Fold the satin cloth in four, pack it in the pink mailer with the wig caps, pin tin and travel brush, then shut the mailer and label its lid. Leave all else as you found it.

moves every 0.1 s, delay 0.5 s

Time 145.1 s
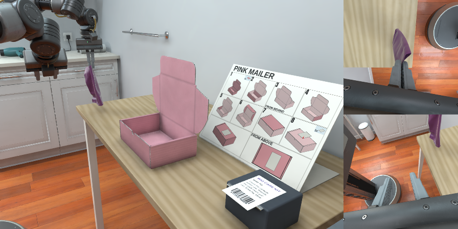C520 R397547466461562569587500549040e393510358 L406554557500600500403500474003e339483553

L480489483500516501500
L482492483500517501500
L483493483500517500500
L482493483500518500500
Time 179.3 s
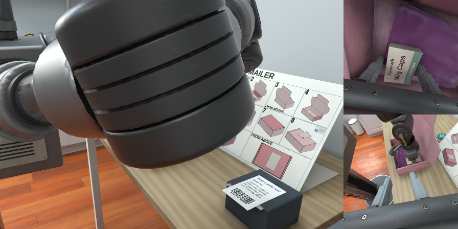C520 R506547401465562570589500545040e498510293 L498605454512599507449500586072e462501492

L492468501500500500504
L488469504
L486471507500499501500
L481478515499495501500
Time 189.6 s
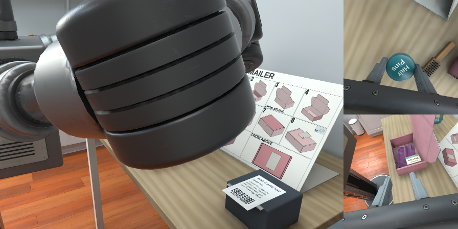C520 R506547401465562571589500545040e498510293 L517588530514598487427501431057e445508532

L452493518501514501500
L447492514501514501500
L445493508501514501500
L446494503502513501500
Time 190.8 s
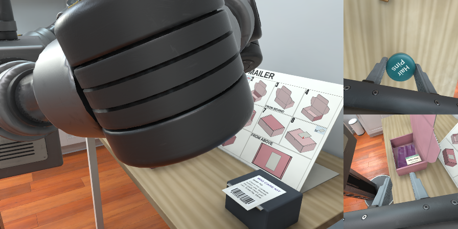C520 R506547401465562570589500545040e498510293 L462579545504599488403501474057e399496557

L495499451502520501500
L504500457502520500500
L513501463502519500500e536487477
L519501467502518499500
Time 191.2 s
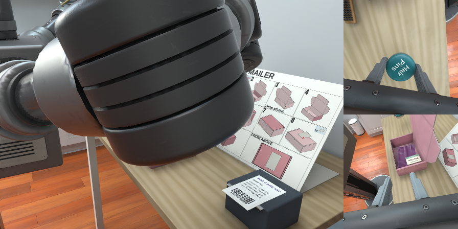C520 R506547401465562570589500545040e498509293 L452579526501600492400501502057e396492555

L523501468503518499500
L525502467502518498500
L525503465502518498500
L525503465502518498500
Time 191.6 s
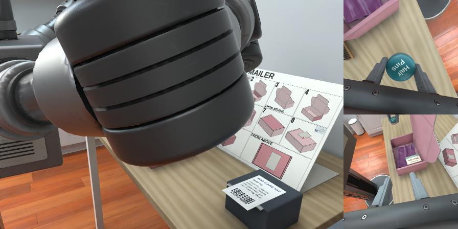C520 R506547401465562570589500545040e498509293 L451579509499600495404500526057e405488551

L524503467503518498500e532496466
L525504468503518498500e529497466
L527508471502517498500e529502468
L530513474502515497500
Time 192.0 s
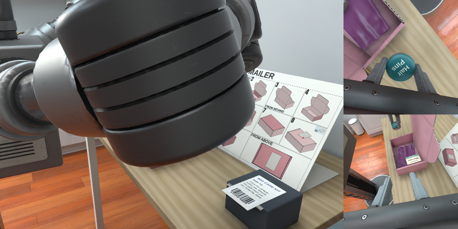C520 R506547401465562570589500545040e498509293 L461580496500600499414500550057e420484540

L529518482502514497500
L524520489502513497500
L516521495501509498500
L508521498500505499500
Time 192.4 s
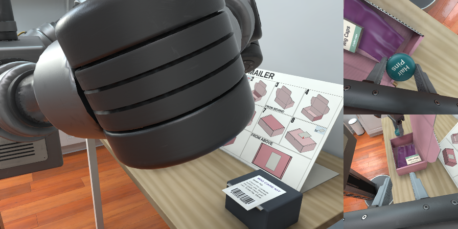C520 R506547401465562570589500545040e498510293 L471581482502600503429500571057e434483526

L503521500
L502521501500502499500
L502519501
L501516500500502500500
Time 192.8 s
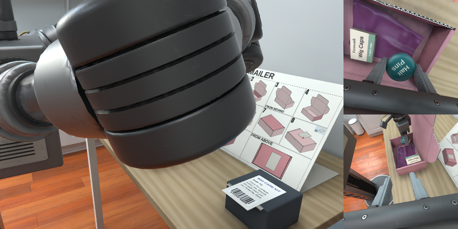C520 R507547401465562570589500545040e498510293 L483590475507600505445499584057e447489515

L500513500
L500510500
L500508500
L500507501
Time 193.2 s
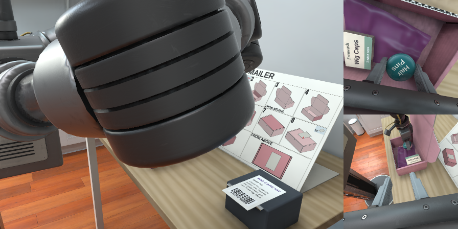C520 R506547401465562570589500545040e498510293 L484599475507600505448500586057e451496515

L500505501
L500504501
L499503500
hold
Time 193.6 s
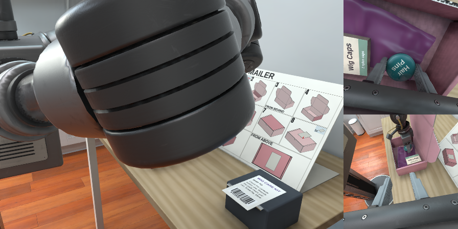C520 R506547401465562570589500545040e498510293 L484603475507600505449500586057e452499515

hold
hold
hold
L500500500
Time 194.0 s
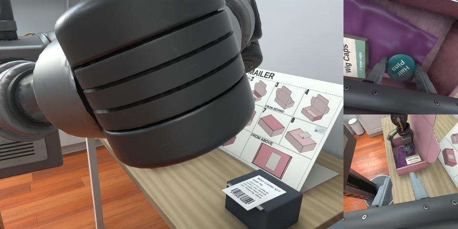C520 R506547401465562570589500545040e498510293 L485605476507600504449500586057e453500516

L500500500500500500511
L500499500
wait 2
L500496500
L499490500
L499483499
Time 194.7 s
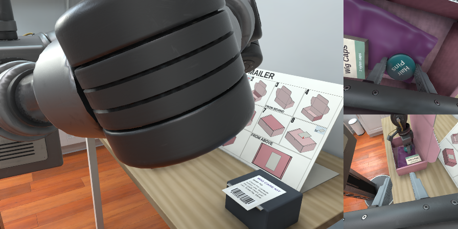C520 R506547401465562570589500545040e498510293 L484605475507600504449500586057e453501516

L498477499
L497472498500499500505e489477498
L496469499500497500500e486475498
L494468500500496500497e485476500
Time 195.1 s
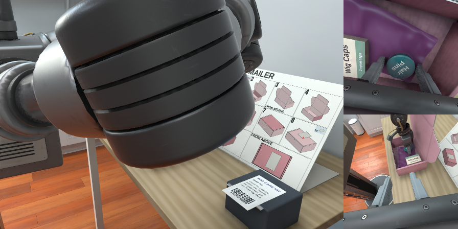C520 R506547401465562570589500545040e498510293 L484604475507600504449500586068e452499516

L491470501500496500500
L489476505500494500500
L487484511499489501500
L483489519498485501497
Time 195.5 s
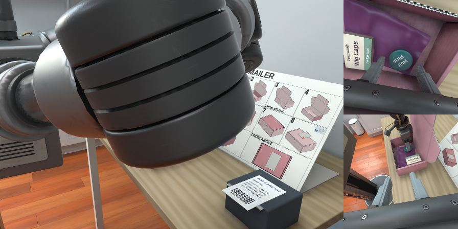C520 R506547401465562570589500545040e498510293 L483594475507600505448500586073e448491515

L477491526498484501500
L472492532499484501500
L468493536499484501500
L467494538498484501497e461497534
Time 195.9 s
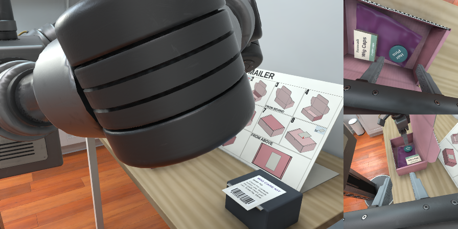C520 R506547401465562571589500545040e498510293 L480583476507600505442500581070e442484518

L467495539498484501500e458498533
L470497536499484501500
L473499532499484501500
L480500530499485502497
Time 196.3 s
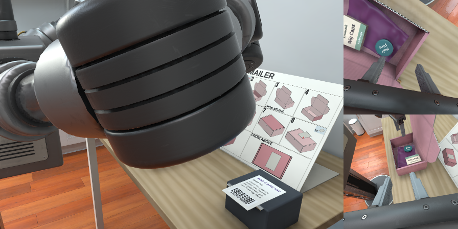C520 R506547401465562571589500545040e498510293 L470579487505600504425501566067e430482530

L486501530499485503500
L495502533499486503500
L503502539500486503500e487508510
L510503544500486503497e492507507
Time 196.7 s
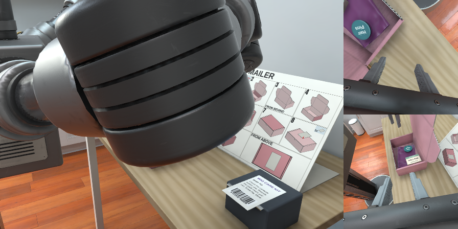C520 R506547401465562570589500545040e498510293 L457577503504600502411502547064e413483543

L515503546500485503507
L519503546500485503500
L522504545500486503500
L524504539500486503497
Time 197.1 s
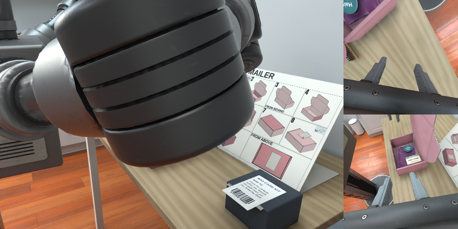C520 R506547401465562571589500545040e498510293 L452578514501600501404500529061e406486549

L523505532500486503500
L524505523500487502506
L526506515500489502500
L530508506500491503500
